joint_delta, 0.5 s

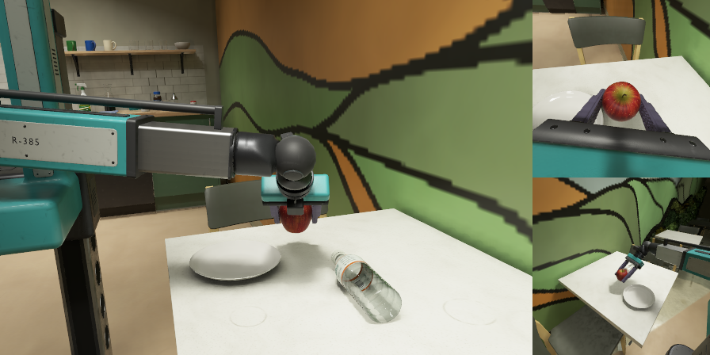R joints -72 84 131 50 -85 86, 61 683 820, -72 25 -65, 34 94 0, 73. Torso joints 547. Camera 883 392 1118, -94 26 -23, 27 96 -4

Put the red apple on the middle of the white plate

R524478423482458435494
